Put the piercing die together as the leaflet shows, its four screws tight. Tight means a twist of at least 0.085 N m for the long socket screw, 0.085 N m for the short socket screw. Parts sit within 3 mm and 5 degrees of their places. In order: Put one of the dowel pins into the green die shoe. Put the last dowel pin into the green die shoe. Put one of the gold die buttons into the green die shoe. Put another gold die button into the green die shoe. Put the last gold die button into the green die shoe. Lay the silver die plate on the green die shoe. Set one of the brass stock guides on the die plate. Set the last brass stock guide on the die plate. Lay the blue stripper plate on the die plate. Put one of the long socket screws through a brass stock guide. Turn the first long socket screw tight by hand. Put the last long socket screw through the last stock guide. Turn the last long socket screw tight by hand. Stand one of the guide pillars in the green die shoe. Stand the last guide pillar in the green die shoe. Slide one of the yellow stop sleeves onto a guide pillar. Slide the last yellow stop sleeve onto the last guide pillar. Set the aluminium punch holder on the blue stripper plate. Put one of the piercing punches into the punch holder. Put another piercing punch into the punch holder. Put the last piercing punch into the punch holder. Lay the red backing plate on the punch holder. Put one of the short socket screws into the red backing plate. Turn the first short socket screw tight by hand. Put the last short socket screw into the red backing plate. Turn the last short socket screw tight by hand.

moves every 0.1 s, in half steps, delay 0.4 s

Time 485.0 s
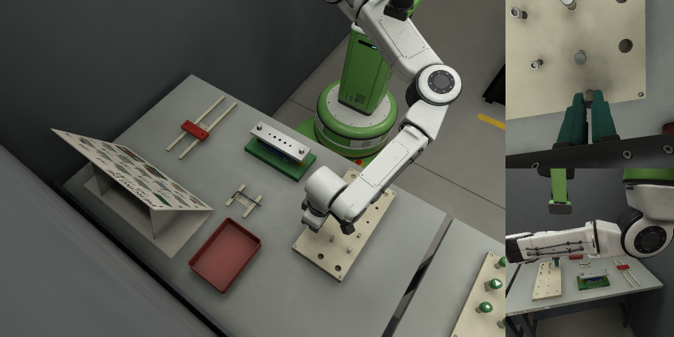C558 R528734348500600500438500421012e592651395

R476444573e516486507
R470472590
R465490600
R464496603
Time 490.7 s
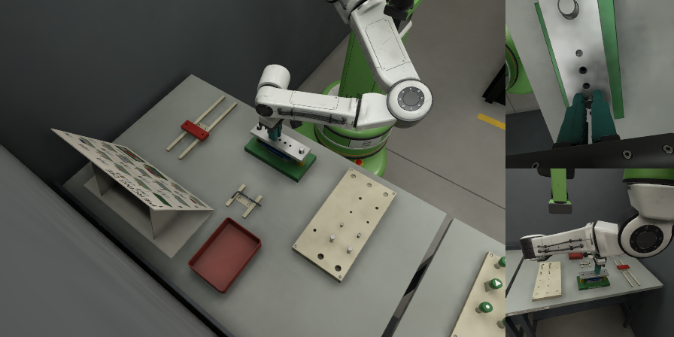C558 R502725422500600500438500421012e578658391

R509468483
R522468454
R531476428500500500509
R540488408
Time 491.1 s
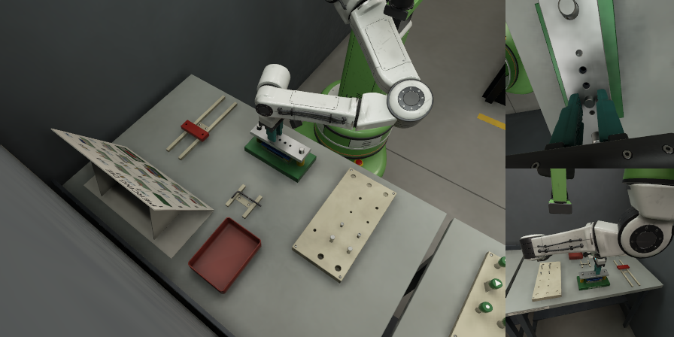C558 R502724422500600500438500421022e578658391

R545498401
R546502398
R545502396
R545502396
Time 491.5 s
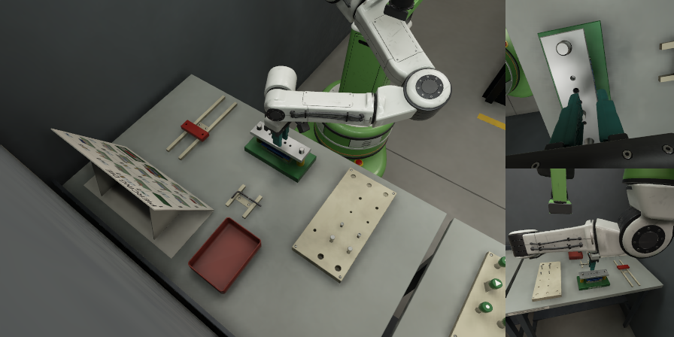C558 R508718408500600500438500421022e589650393

R547502395
R545502396
R546502398e508484502
R546500398
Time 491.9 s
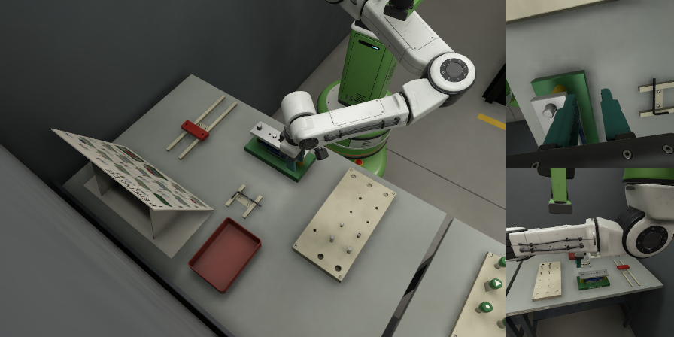C558 R517719388500600500438500421031e597646396

R546502398
R546506398
R543516404
R533534422
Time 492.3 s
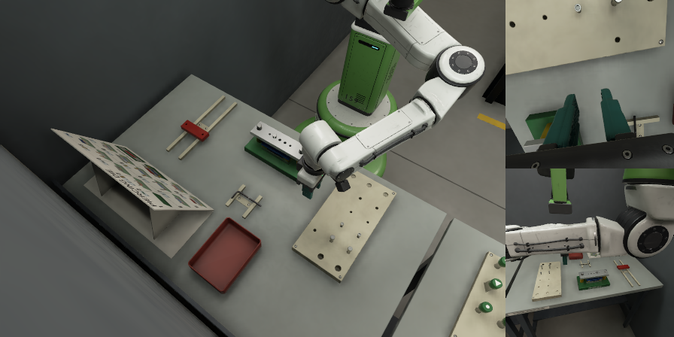C558 R527719366500600500438500421031e600643398

R524546446e474520488
R511544472
R504532491
hold
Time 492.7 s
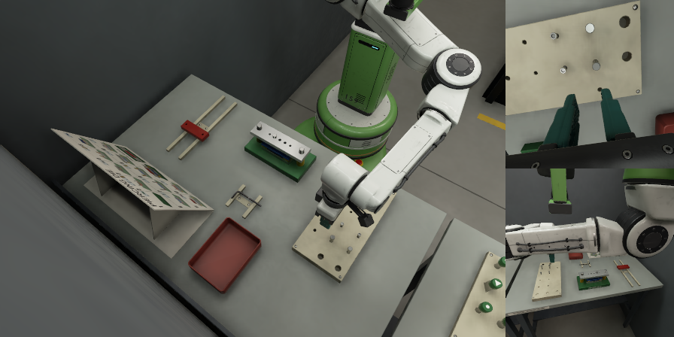C558 R536722345500600500438500421031e598643397

R500504500
hold
hold
R498512501
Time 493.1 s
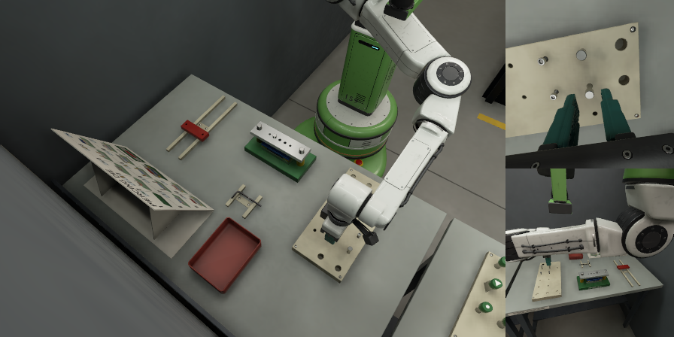C558 R539730339500600500438500421031e595648395

R499524503
R499528503
R500522500500502500500
R500512500
hold
